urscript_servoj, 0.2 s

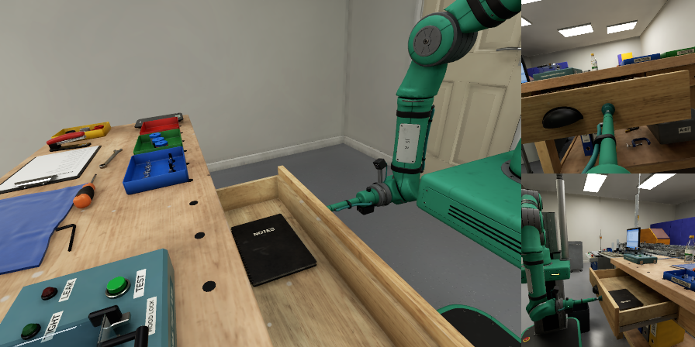R joints -11 28 87 66 65 110 -36, 343 364 764, -1 100 0, 100 1 0, 40. Torso joints 537. Camera -185 621 1173, 87 -24 -43, -31 -95 -10
servoj([-0.1987, 0.4856, 1.5117, 1.1548, 1.1365, 1.9180, -0.6257])
rq_move(0)
set_torso([0.537])

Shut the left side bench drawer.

servoj([-0.3405, 0.5018, 1.4836, 1.1482, 1.2852, 1.9078, -0.6037])
